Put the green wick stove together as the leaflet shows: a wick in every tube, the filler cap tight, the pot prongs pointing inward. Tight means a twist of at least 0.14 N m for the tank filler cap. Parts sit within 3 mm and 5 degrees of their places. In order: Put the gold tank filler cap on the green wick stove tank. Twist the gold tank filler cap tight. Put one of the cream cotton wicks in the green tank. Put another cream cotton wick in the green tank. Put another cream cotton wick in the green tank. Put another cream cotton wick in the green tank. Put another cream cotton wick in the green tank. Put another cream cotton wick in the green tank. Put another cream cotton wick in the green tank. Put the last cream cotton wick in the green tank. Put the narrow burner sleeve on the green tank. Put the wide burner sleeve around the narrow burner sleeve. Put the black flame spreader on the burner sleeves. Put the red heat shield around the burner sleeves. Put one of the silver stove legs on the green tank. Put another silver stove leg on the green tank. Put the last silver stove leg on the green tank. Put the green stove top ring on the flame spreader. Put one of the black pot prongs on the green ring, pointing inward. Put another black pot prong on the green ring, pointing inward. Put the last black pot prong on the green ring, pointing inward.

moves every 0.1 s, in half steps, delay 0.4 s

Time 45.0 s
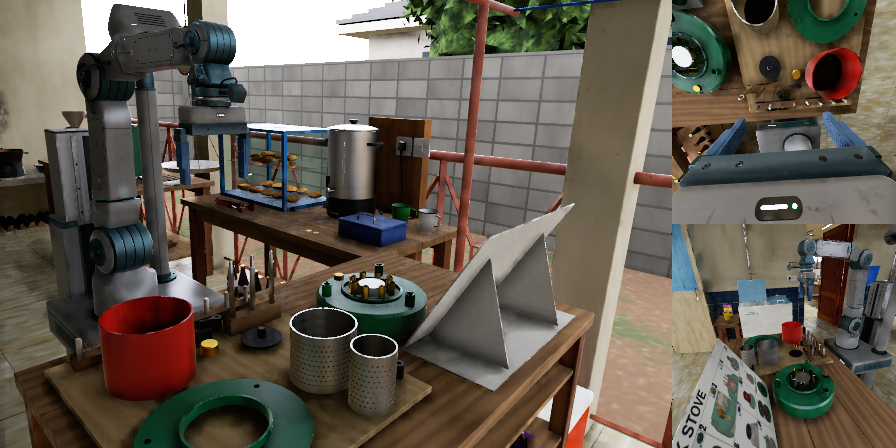C515 R445538461500600500432500426110e375492512

hold
R500496500
R500490500e500490500
R500480500e500476500
R500468500e500466500
R500458500e500462500
R500452500e502460500
R500450500e502460500
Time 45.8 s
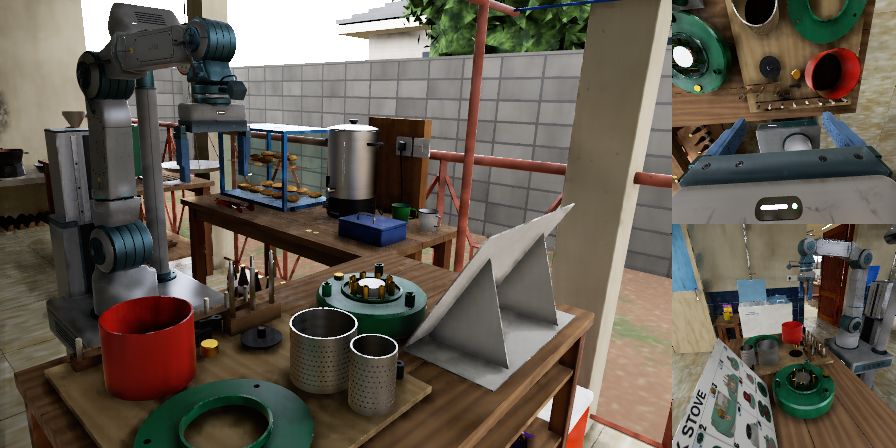C515 R445536461500600500432500426110e375492512

R500456500e500460500
R500460500e500460500
R500462500e500460500
R500460500e500460500
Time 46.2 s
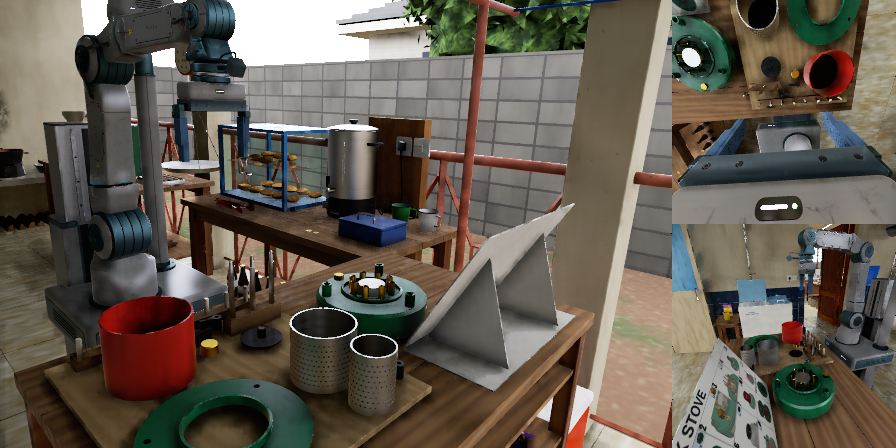C515 R445527461500600500432500426110e375484512

R500462500e500460500
R500460500e500460500
R500460500e500460500
R500458500e500460500
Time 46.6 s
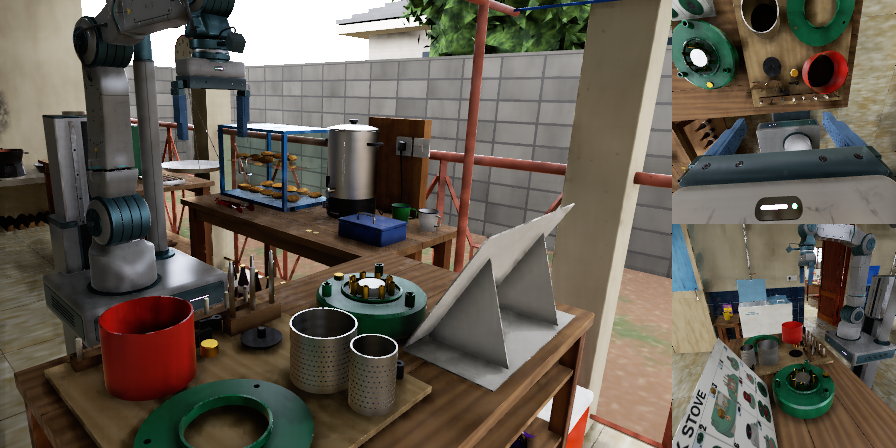C515 R445518461500600500432500426110e375475512

R500462500e500460500
R500462500e500460500
R500460500e500460500
R500458500e500460500
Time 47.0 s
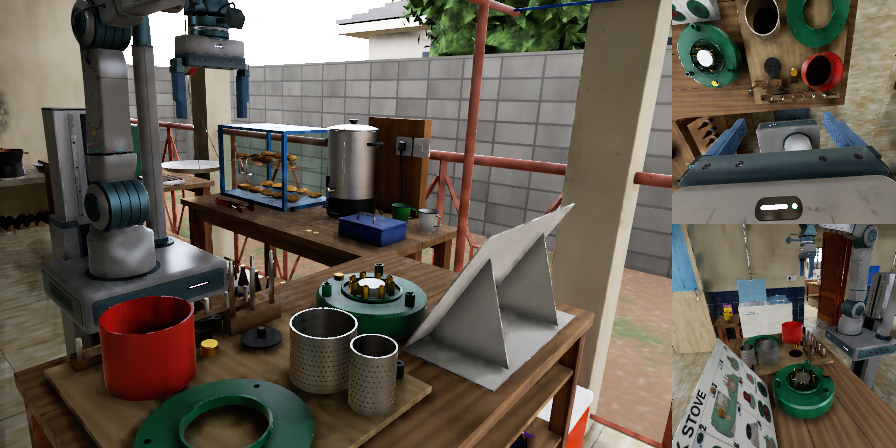C515 R445509461500600500432500426110e375466512

R500462500e500460500
R500462498e500460500
R498460498e500460500
R498460500e498460500
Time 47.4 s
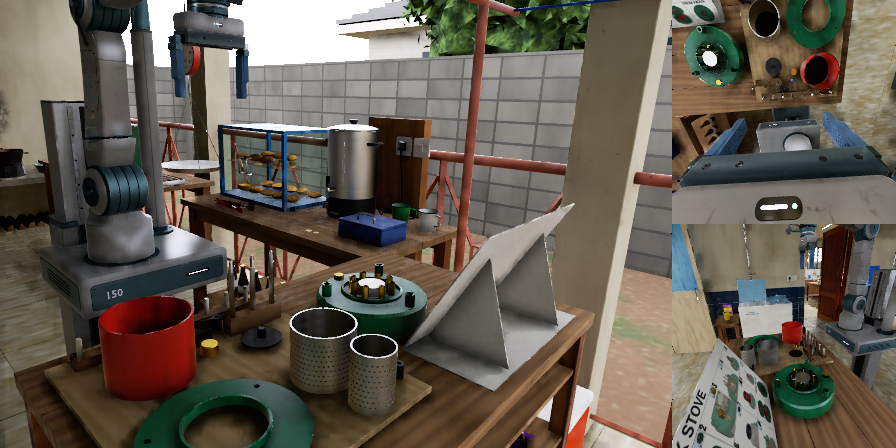C515 R446500461500600500432500426110e375457512

R500462500e498460500
R500468500e500460500
R500476500e498464500
R500486500e498480500
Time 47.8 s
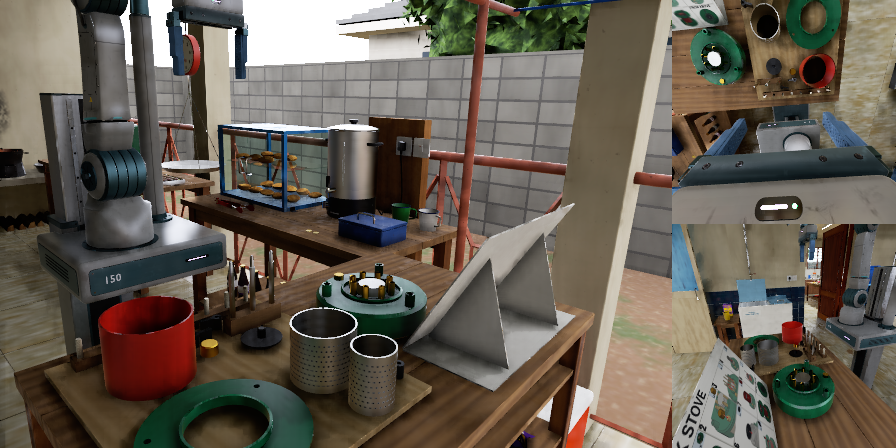C515 R445491461500600500432500426110e375449512

R500496500
hold
hold
hold
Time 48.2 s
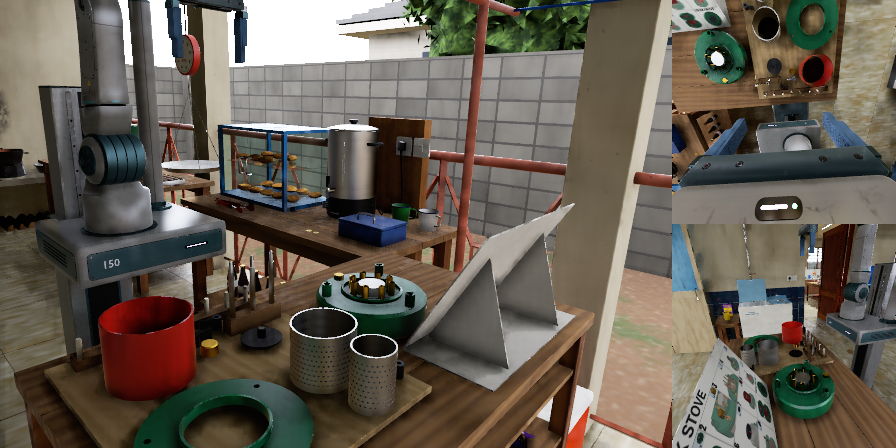C515 R445485461500600500432500426110e375440512

R500498500500500500460
R500498500500500500460
R500498500500500500461
hold
hold
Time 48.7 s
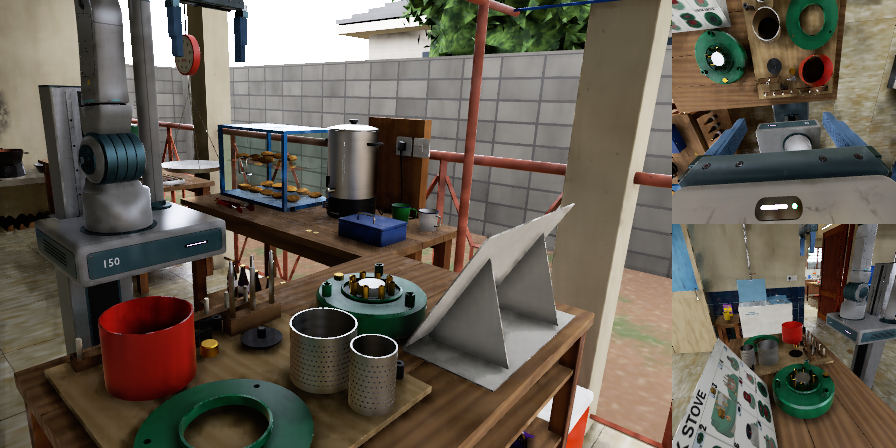C515 R445485461500600500432500426110e375440512

hold
R500512498500498500500
R499532494502494502500
R498558490503490504500
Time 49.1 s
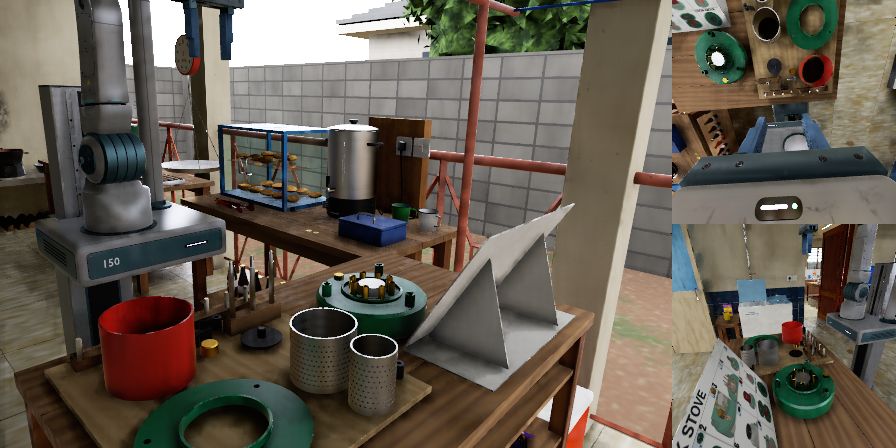C515 R445485461500600500432500426050e375440512

R496584488505484505500
R496600488505482507500
R498604488505480507500
R498606488505480507500
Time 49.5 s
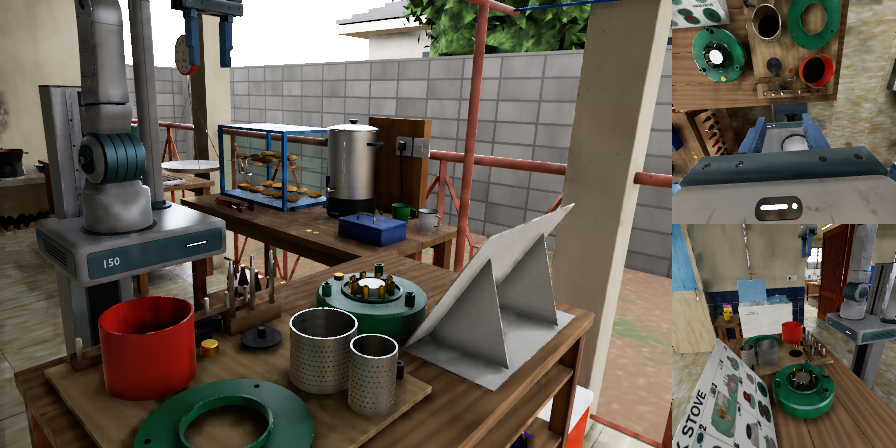C515 R445490461499600501435500424050e375440511

R498606488503480508500
R498606486503480508500
R500604484503480508500
R498604484503480508500
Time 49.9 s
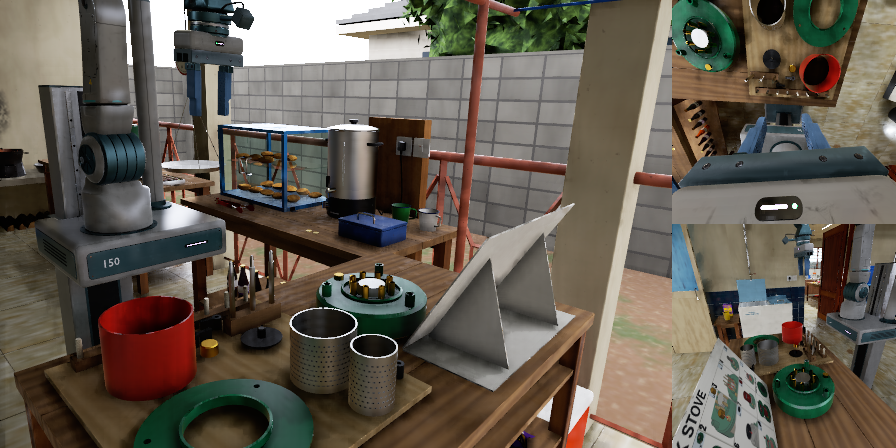C515 R445511458493600505446500416050e378440509

R498604486503480508500
R496604486503480508500
R496604486501480508500
R498604486501480508500
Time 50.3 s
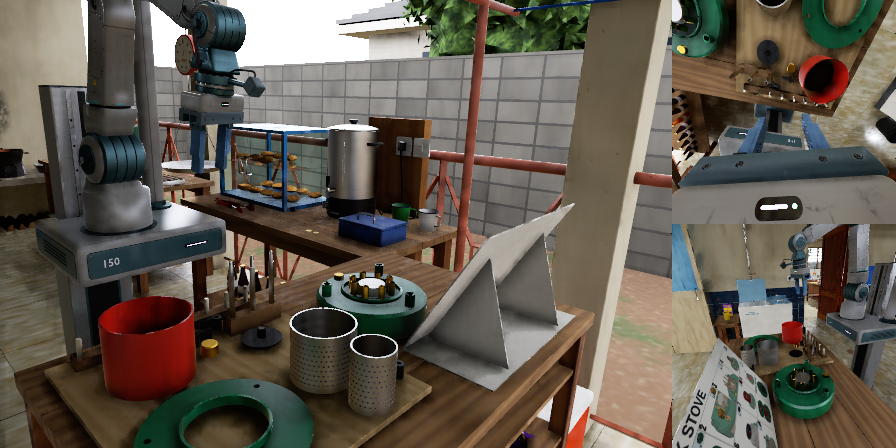C515 R444535455487599506459500409050e387441502

R498604486501480508500
R498606486501480508500
R498604484501480508500
R498598484499480506500
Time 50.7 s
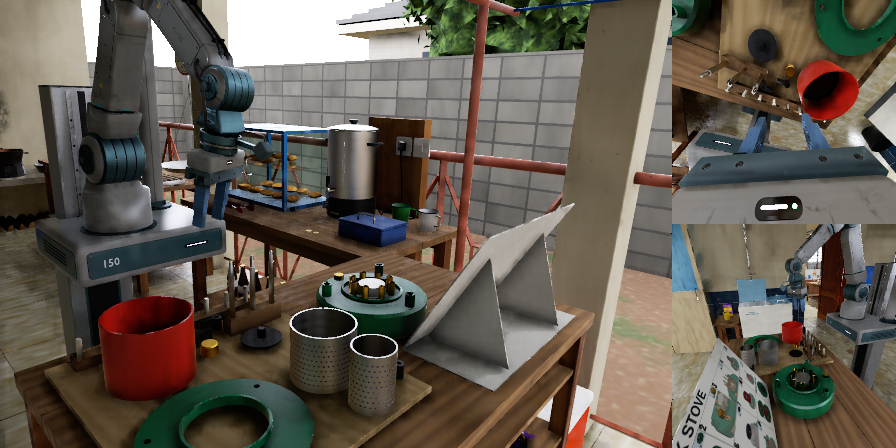C515 R443558452479598506473500404050e400445493

R498588486499482506500
R498578490499484506500
R499568492499486504500
R499562494501488504500
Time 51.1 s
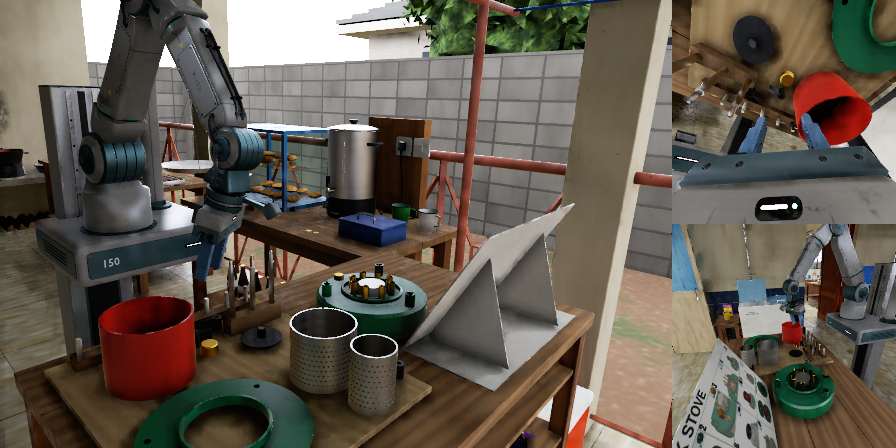C515 R443581449472596504488500401050e415454482

R499560494501490504500
R499550494499494504500
R500530498
R500512500
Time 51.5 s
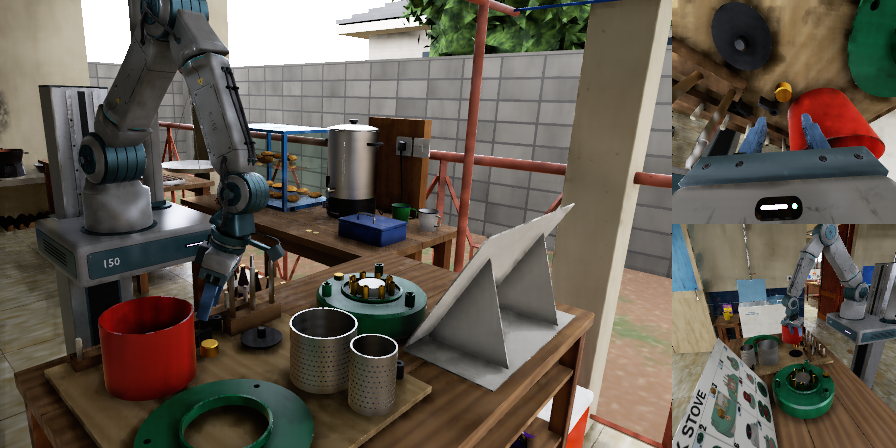C515 R443597447468595500500500400050e426465475

hold
hold
hold
hold
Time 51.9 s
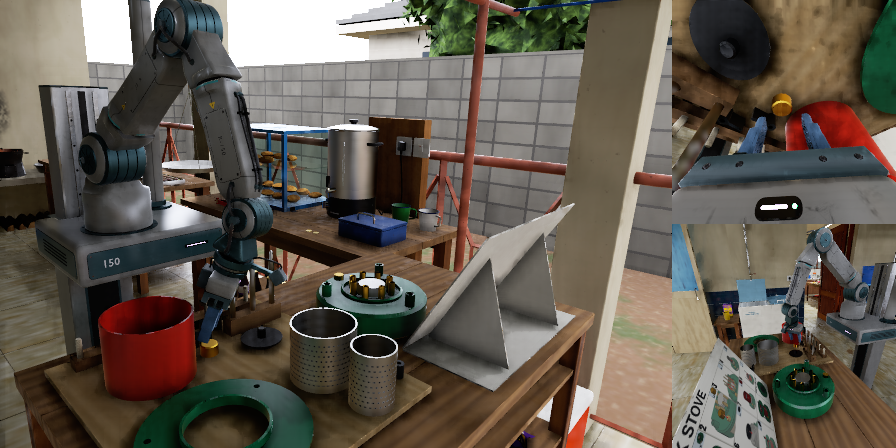C515 R443607446466594499504500400050e433472472

hold
R501514504
R501530506
R501536504
R500532500
R500518500
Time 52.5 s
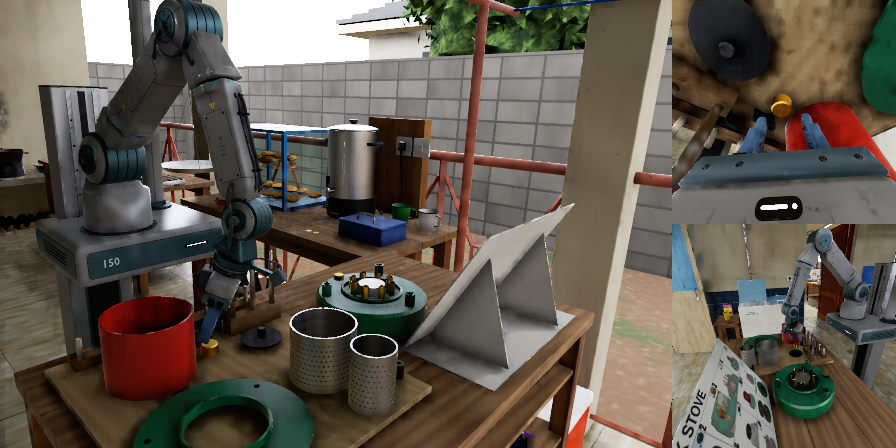C515 R443607446466594498504500400050e433472472

R500506500
hold
R498500500500500500478
hold
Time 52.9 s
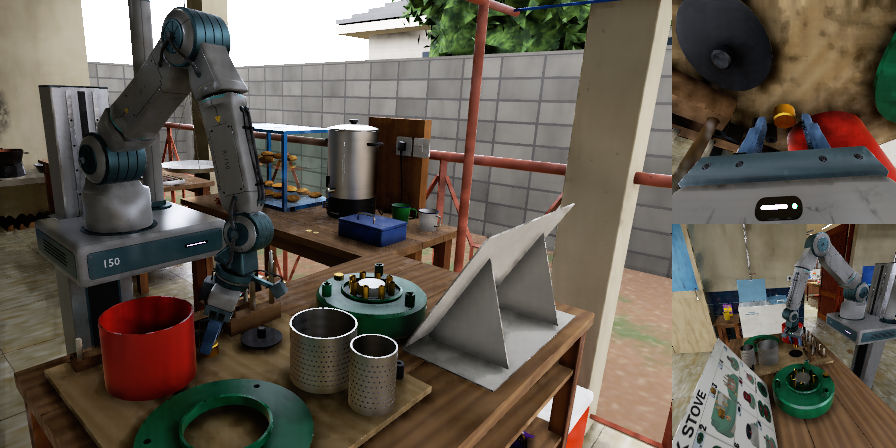C515 R443613446466594499504500400050e437477470

hold
hold
R500496500
R500478498500500500493
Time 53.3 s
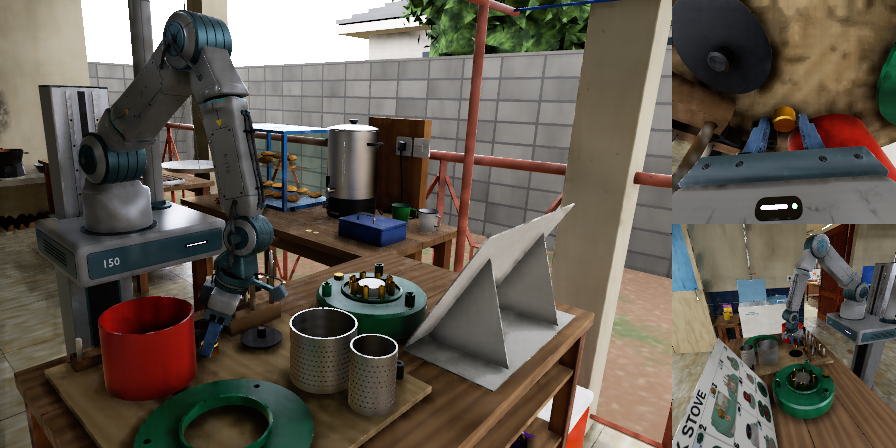C515 R443614446466594498504500400033e438478470

R500460498500500500504
R500454500
R500458500
R498476500
R498492500
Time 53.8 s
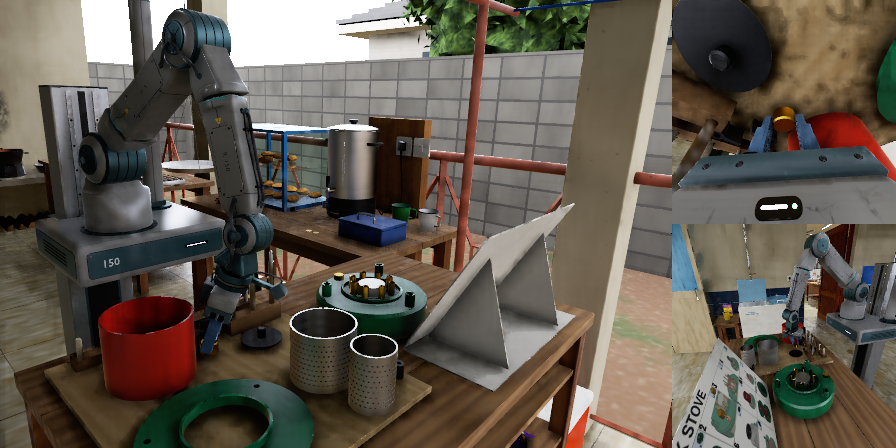C515 R443612446466594498504500400033e437477470

hold
hold
hold
hold
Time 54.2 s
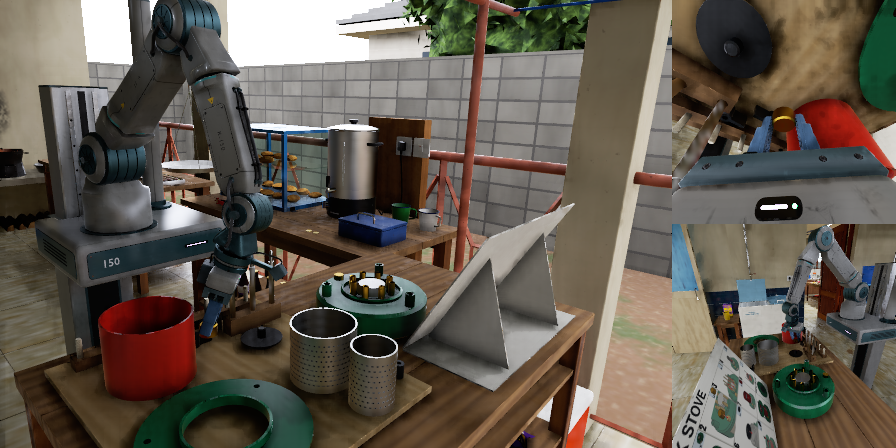C515 R443604446466594498504500400033e432471473

hold
R500494500500498500500
R500474500500494500500
R502452502500490500500
R505438503500484498500
R505434503500482500500
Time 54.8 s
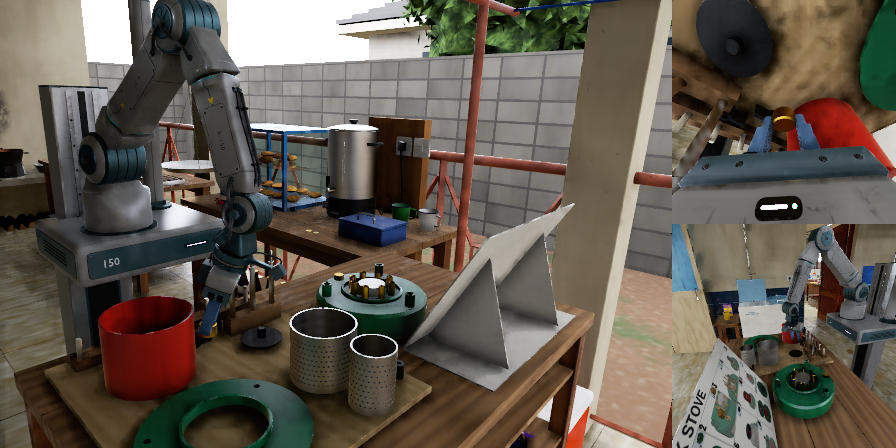C515 R442604446466594498504500400033e432471473

R507430507500480500500
R514426514500478500500
R525418531500474502500
R538418547500470502500
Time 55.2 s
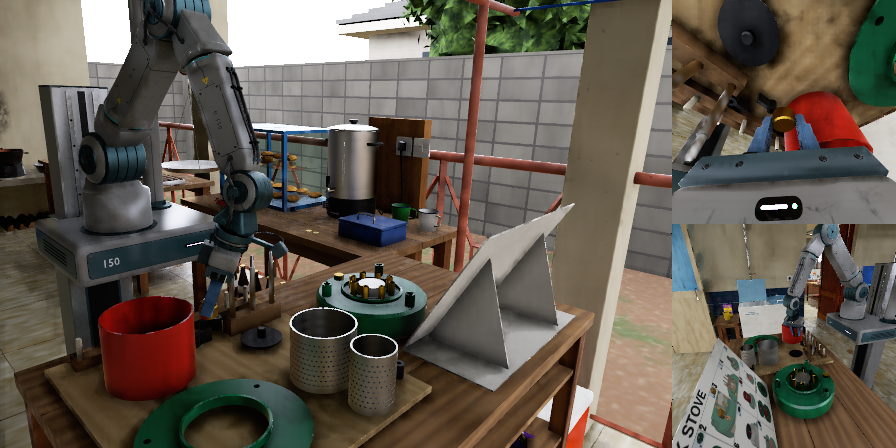C515 R443594447467594495513499401033e427464476

R554438562500468500500
R564462573500470500500
R569484580500470502500
R572498586500468500500
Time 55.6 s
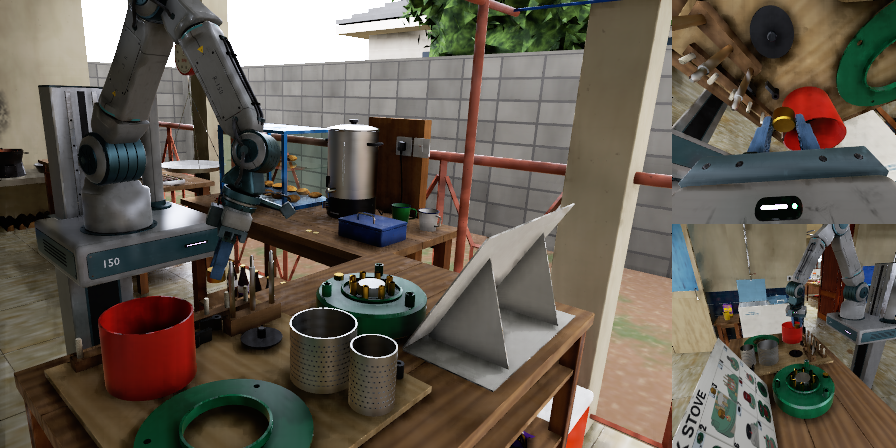C515 R447577451468594489531500405033e418455484

R572504586500468500500
R572502586502468500500
R572502586502468500500
R572502586500468498500
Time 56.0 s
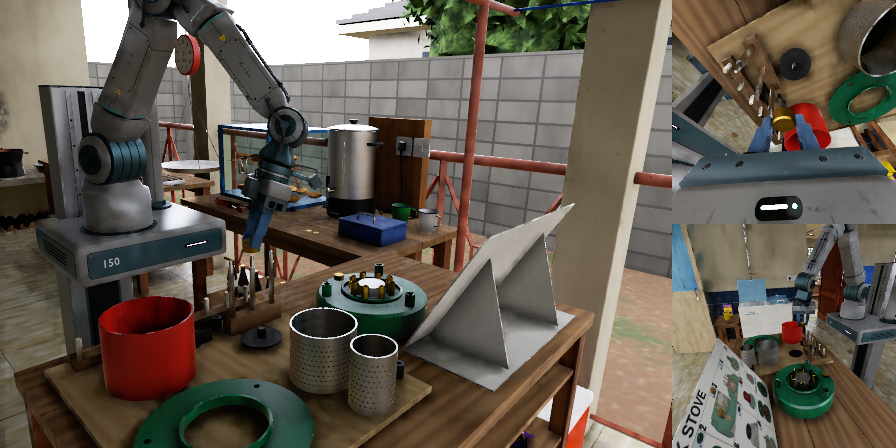C515 R462569468471594482553500415033e417452493

R572502584500468498500
R574506584500468500500
R571518582500468500500
R567534581500468500500
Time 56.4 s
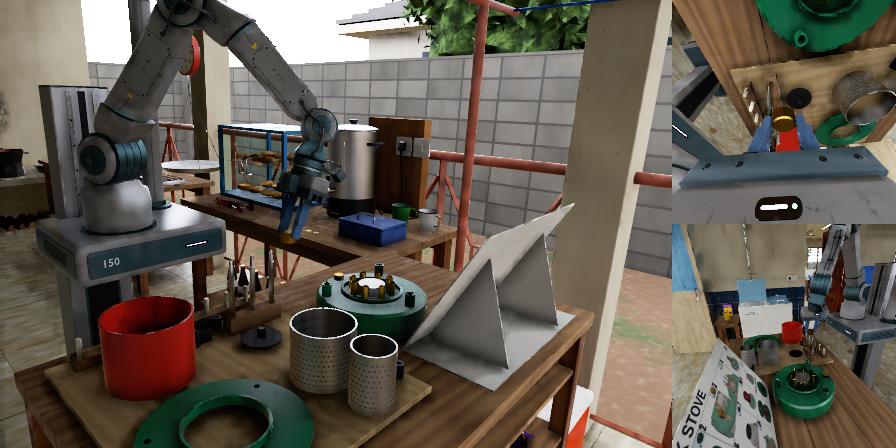C515 R478570486476594476572500430033e425456499

R555558568500468500500
R544578550502470498500
R529586530502474498500
R514580514500478498500
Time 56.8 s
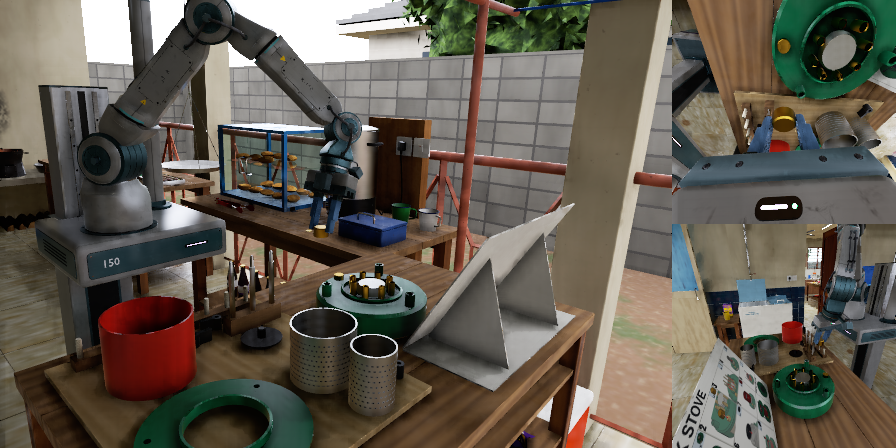C515 R494573504483594470586500450033e435462506

R505556503
R500530498500496500500
R500510498
hold
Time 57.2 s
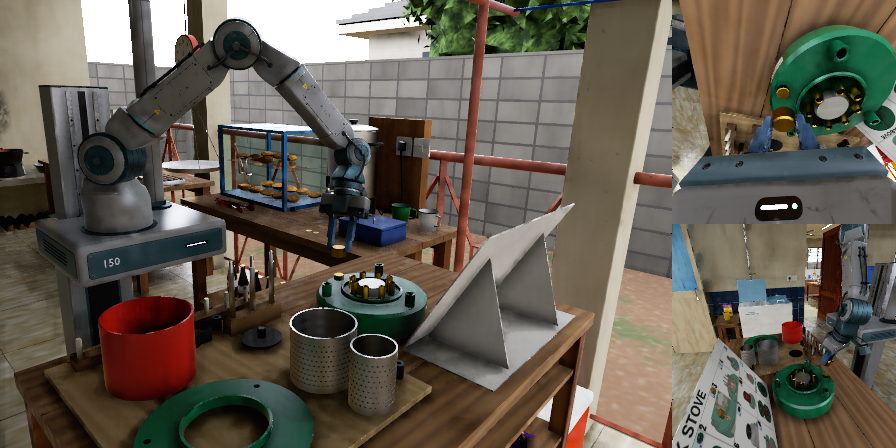C515 R502589514489594468595500469033e446473511

R498500500
hold
hold
hold
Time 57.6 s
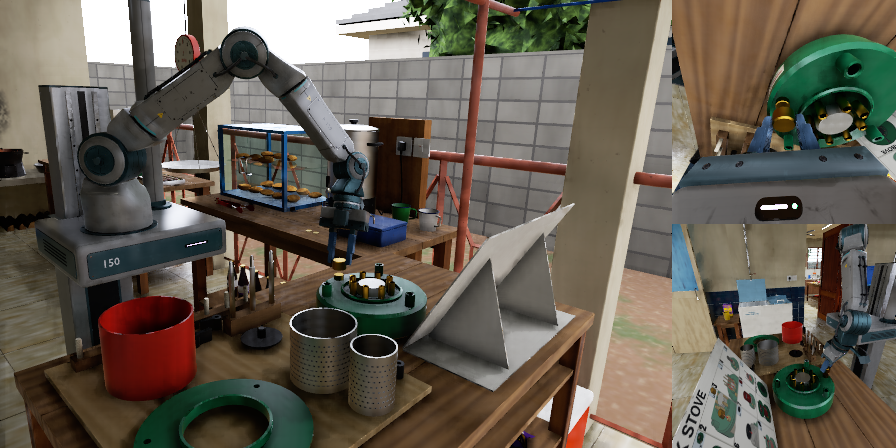C515 R503595514491594467596500473033e450478512

R500514500
R500528502
R500532502
R500524502
R498514500
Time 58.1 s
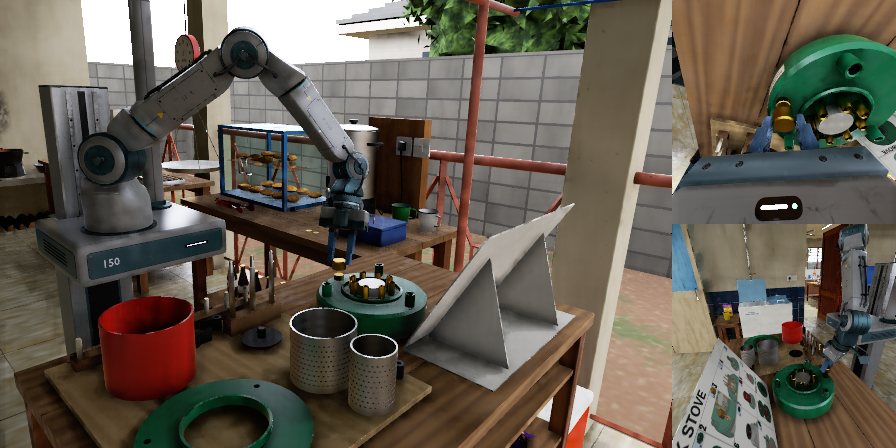C515 R503595514491594467596500472033e450478512

hold
hold
hold
hold
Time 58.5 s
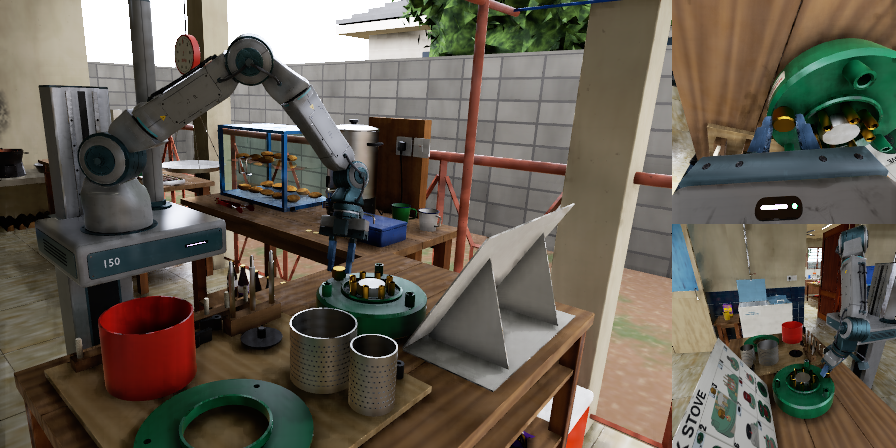C515 R503601515490594467596500472033e453481513

R498504500502500500514
R498504500502500500510
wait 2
R500498500506500497500
R502500500517500495500
R500502500527500494500
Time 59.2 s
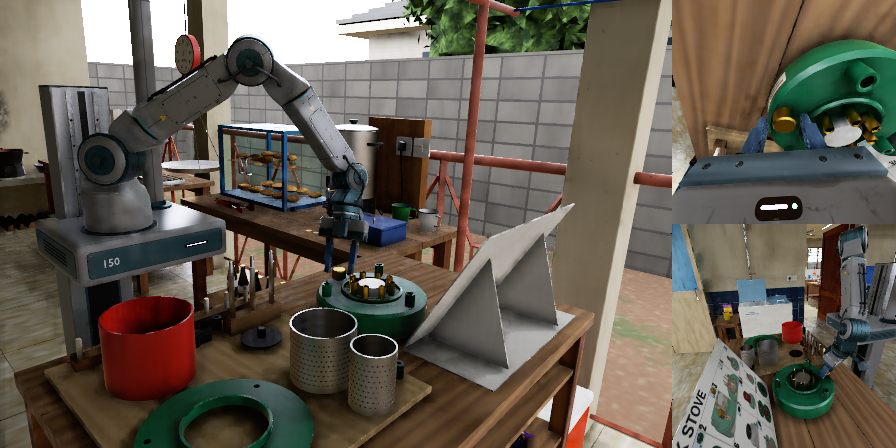C515 R502602515491594468596500472043e453481513

R500502498531500491500
R500500500531500491500
R500500502529500491500
R500500502523480494500
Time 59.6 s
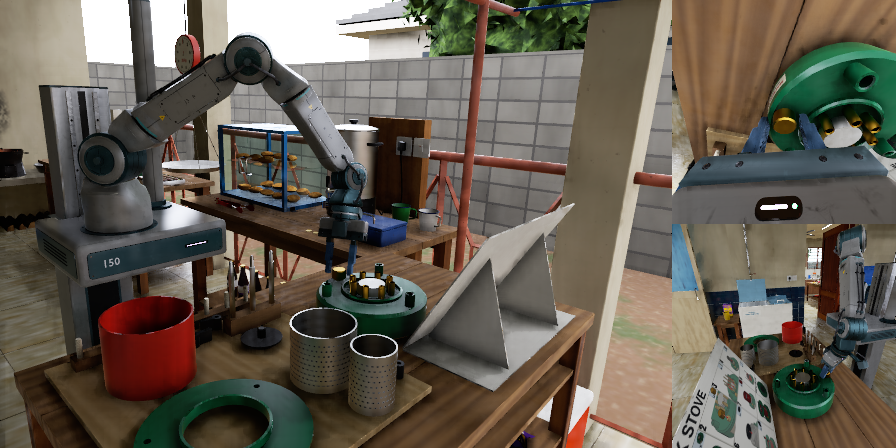C515 R503602515493596473596500472043e452480510

R500498500512442498500
R500498500504416499500
R500500500500410500500
R498502500500410500500
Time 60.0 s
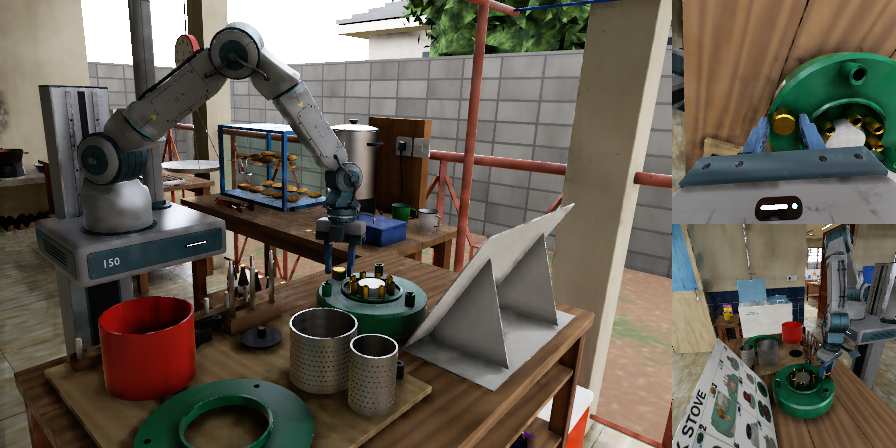C515 R503602515499600495596500472043e449478497

R500500500500408500500
R500500498500408500500
R500500500500410500500
R500500500500410500500
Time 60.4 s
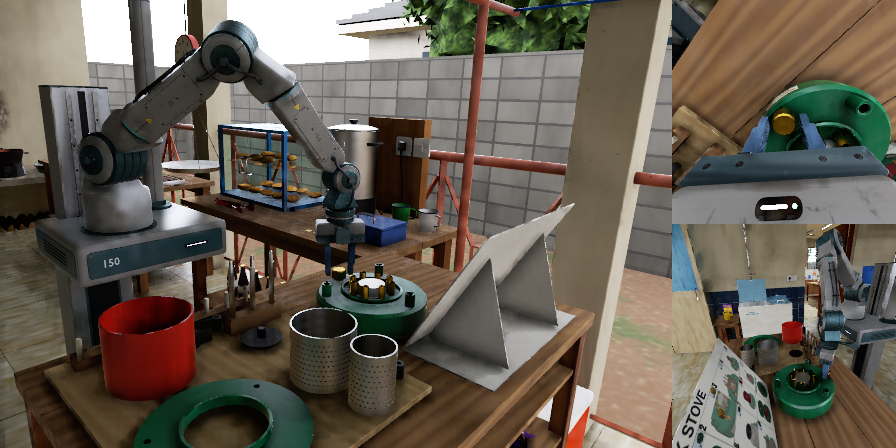C515 R503602515501600500597499526043e448480488

R500500500498408500500
R500500500500408500500
R498500500500410500500
R500500498500430500500
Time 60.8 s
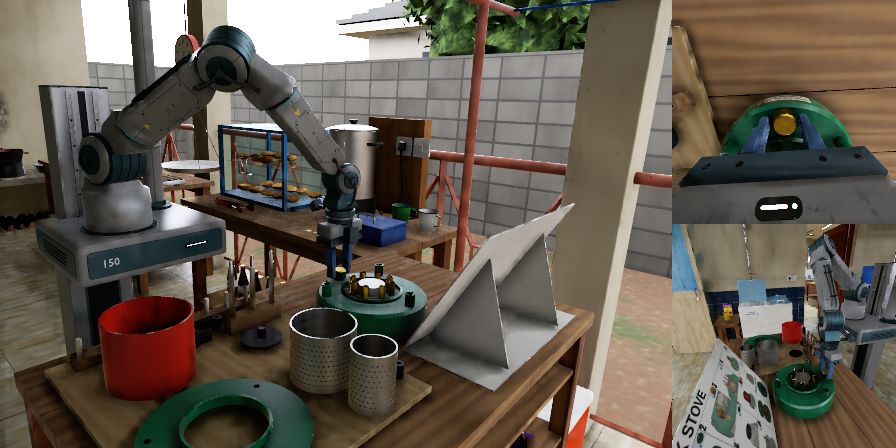C515 R503602515500600500558500581043e448484480

R500500500500466500500
R500500500
hold
hold
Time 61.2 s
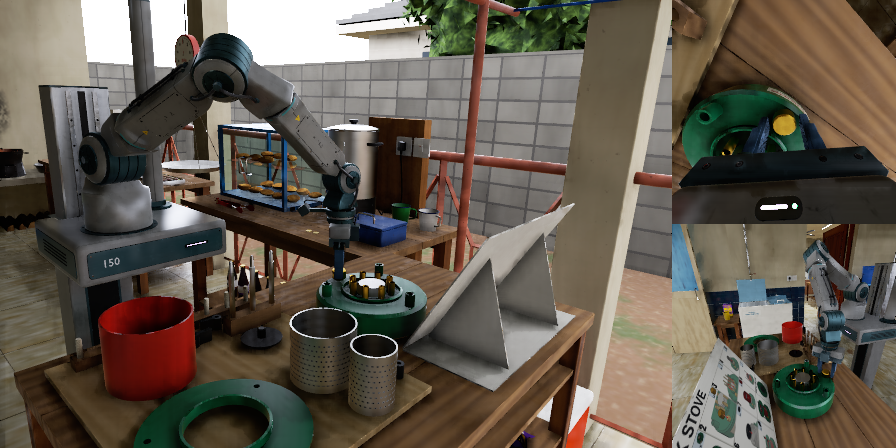C515 R503602515500600500493500600043e448488474

hold
hold
R502500500500500500485
hold
hold
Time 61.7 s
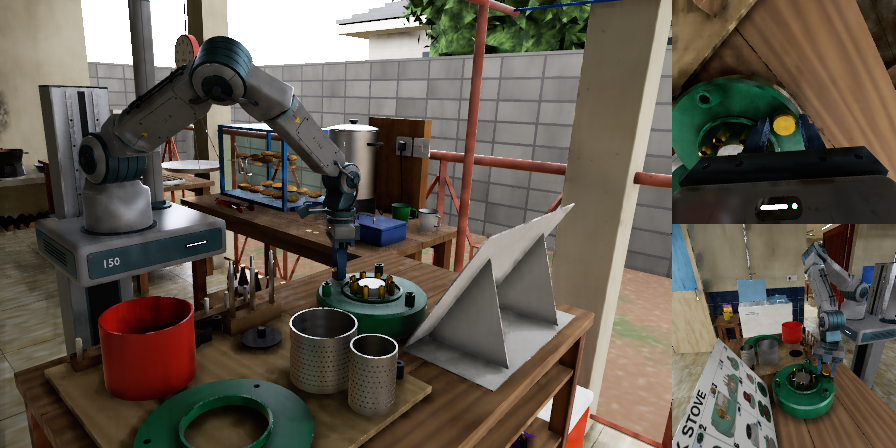C515 R503602515500600500478500598043e448489472

R502500500
R502500500500508500500
R502500500500544500494
R502500500500582500500
R502500500500600498500
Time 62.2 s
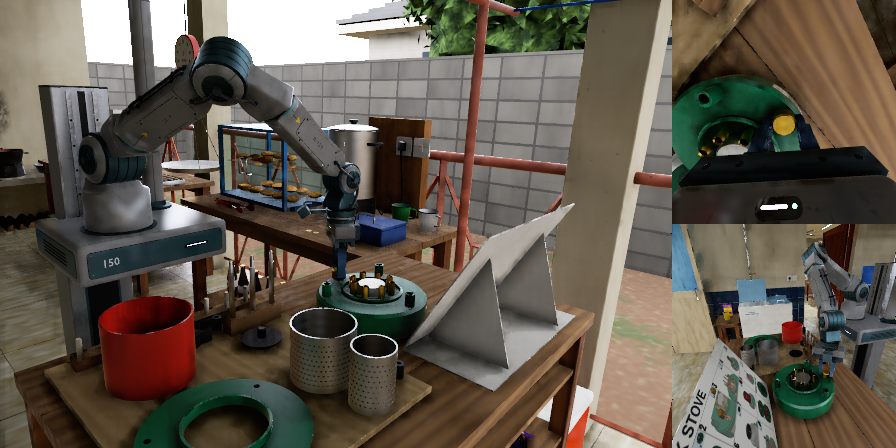C515 R503602515500600500478500598033e448490473

R502500500500604498500
R502500500500604500500
R502500500500604500500
R502500500500604500500
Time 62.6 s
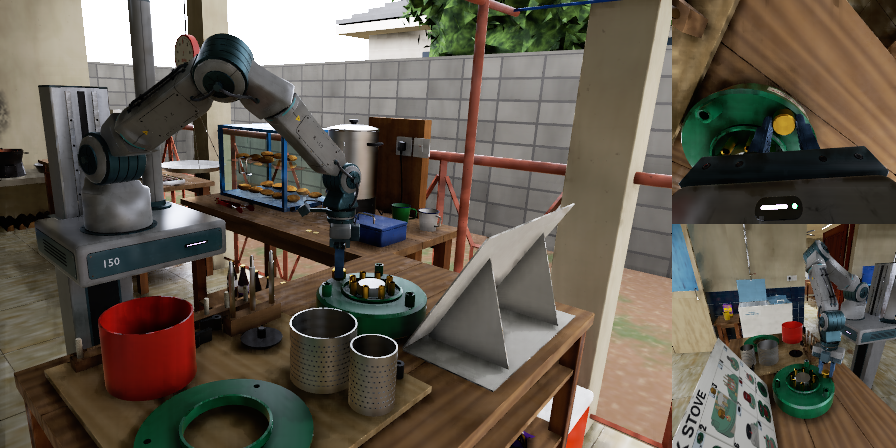C515 R503602515500600500510500600033e448487475

R502502500500604498500
R502502500500604498500
R502502502500604500500
R502502502500604500500
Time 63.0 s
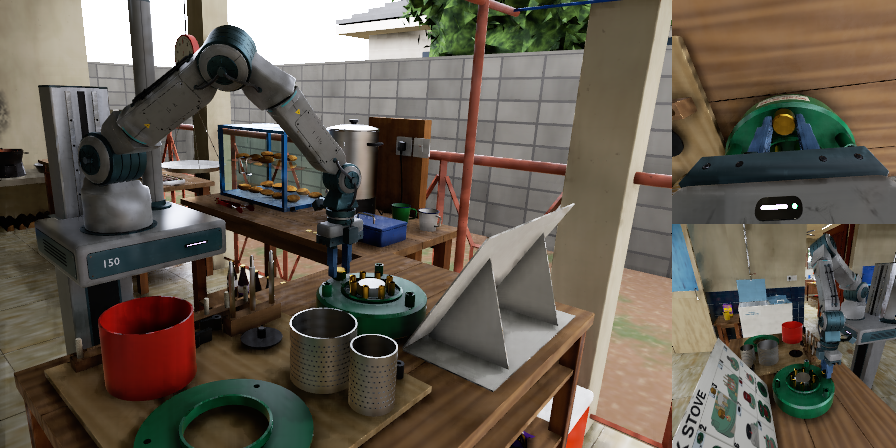C515 R503602515500600500577500564033e448483483

R502502502500602500500
R502502500500602500500
R502502500500604498500
R502502500500604498500
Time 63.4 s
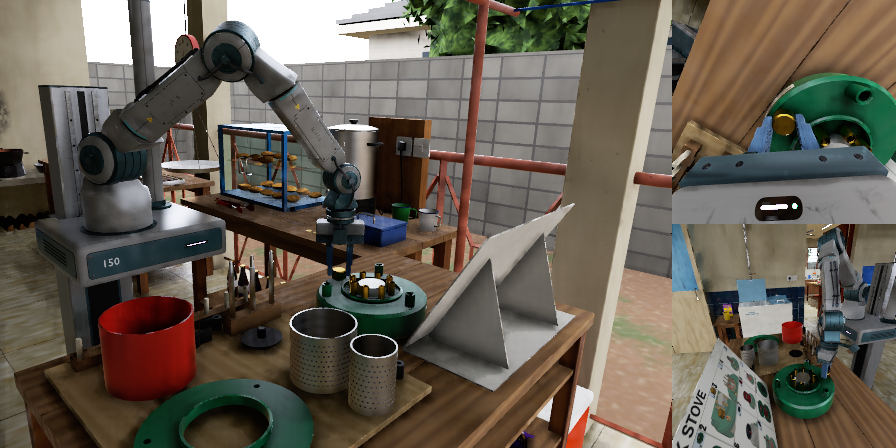C515 R503602515500600500600500491033e448479492

R502502500500604500500
R502502500500604500500
R502502500500602500500
R502502500500602498500
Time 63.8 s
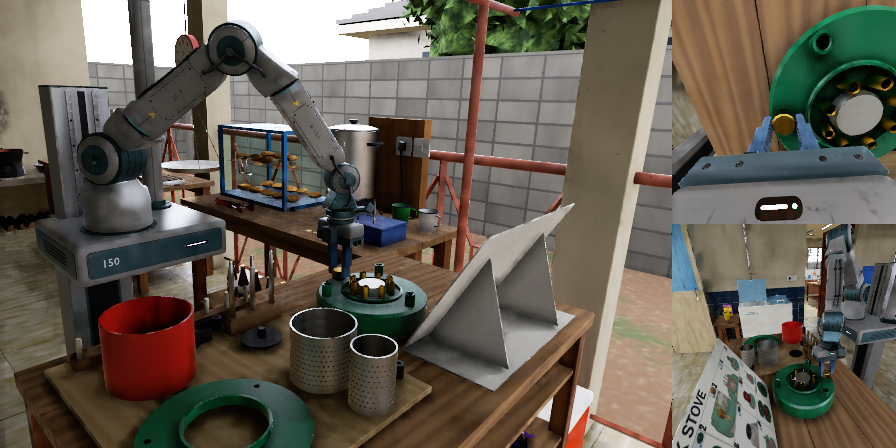C515 R503602515500600500565500424033e448476501

R502502500500604498500
R502502500500604500500
R502502500502604500500
R502502500500604498500
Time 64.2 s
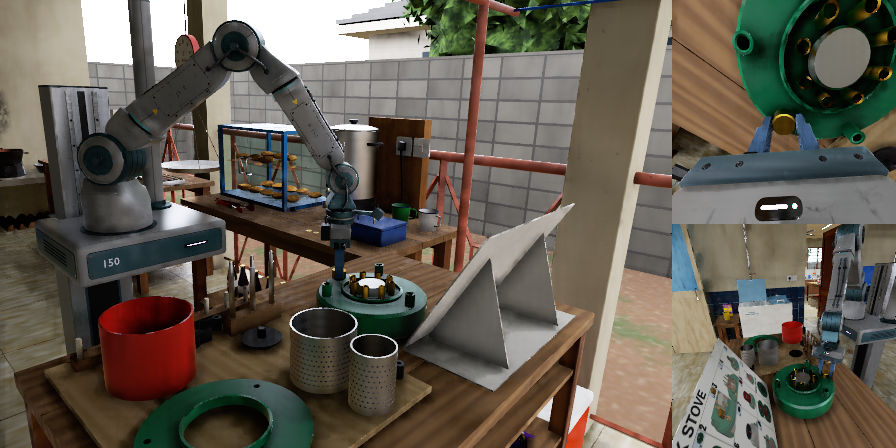C515 R503602515500600500492500400033e448475509

R502502500500604500500
R502502500500602500500
R502502500500602498500
R502502500500604498500
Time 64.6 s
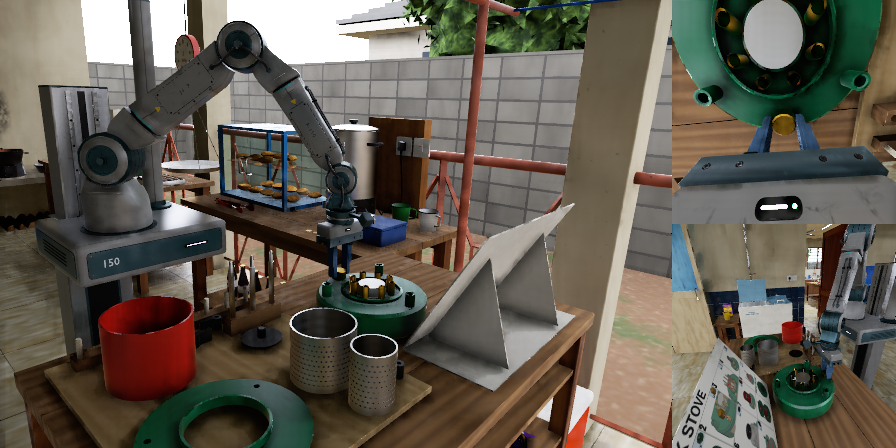C515 R502602515500600500424500435033e448475518

R502502500500604500500
R502502500500604500500
R502502500500604500500
R502502500500604500500
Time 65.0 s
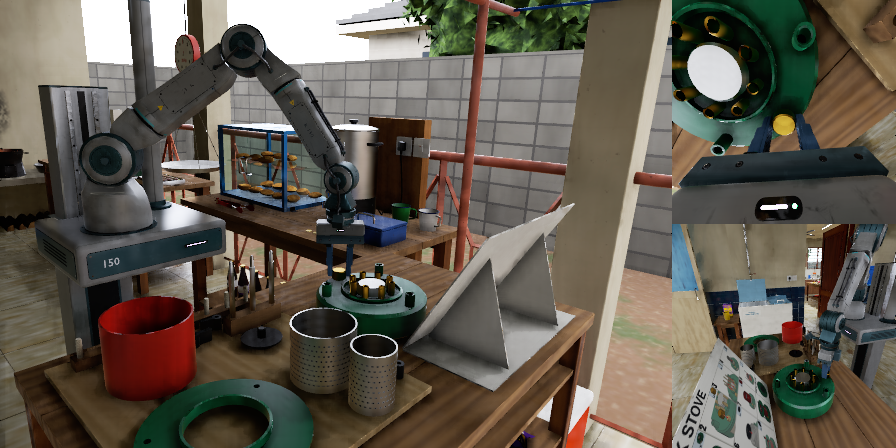C515 R503603515500600500400500506033e448476526

R502502500500602500500
R502504500500602500500
R502504500500596500500
R502502500500562500500
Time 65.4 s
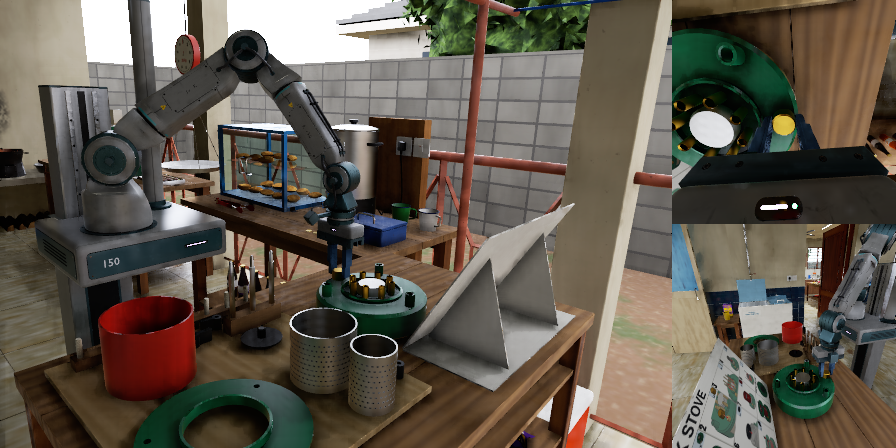C515 R503603515500600500434500575033e447479535

hold
hold
R502502500500500500515
R502502500500500500510
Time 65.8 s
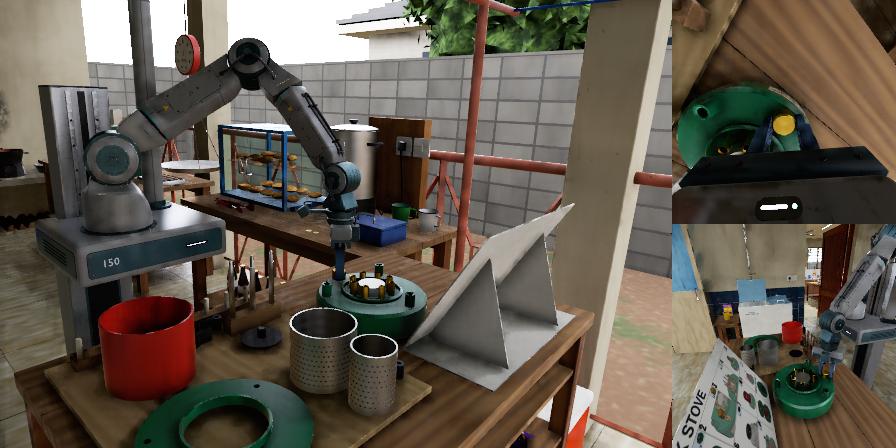C515 R503603515500600500503500600033e447482543

hold
R498502500500498500500
hold
hold
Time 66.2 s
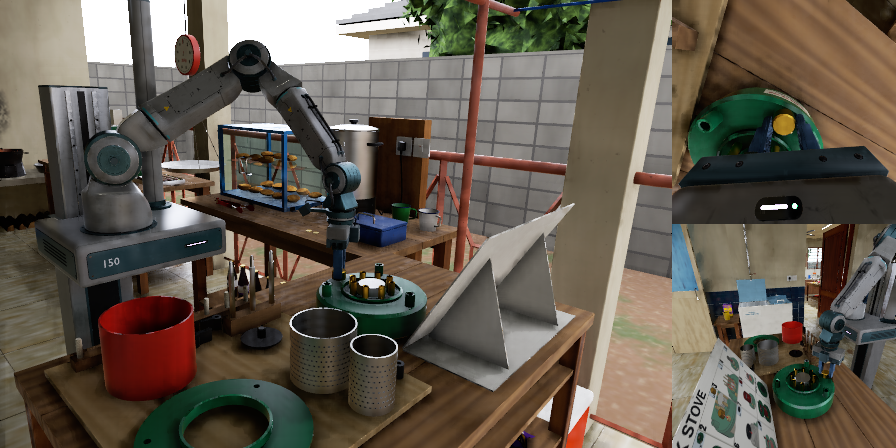C515 R503603515500600500514500599035e447483545

hold
R500500500500456500500
R500500500500414500500
R500500498500398500500
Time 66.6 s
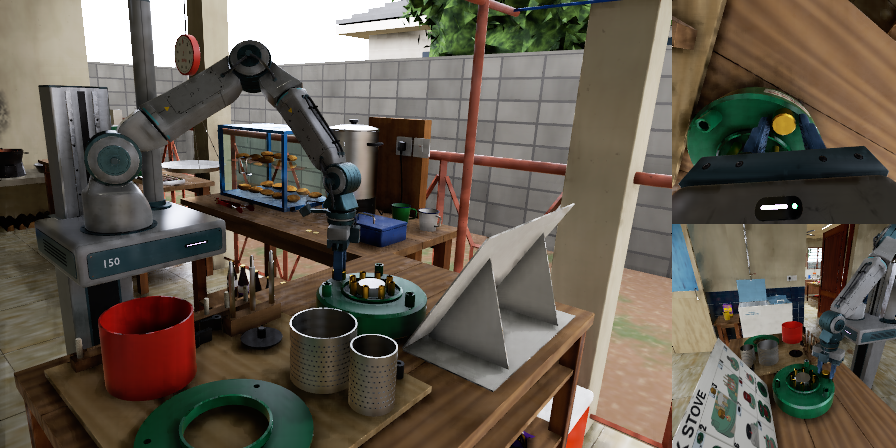C515 R503603515500600500513500599043e447483545

R500500498500398500500
R500498500500396500500
R500500502500396500500
R500500500500398500500
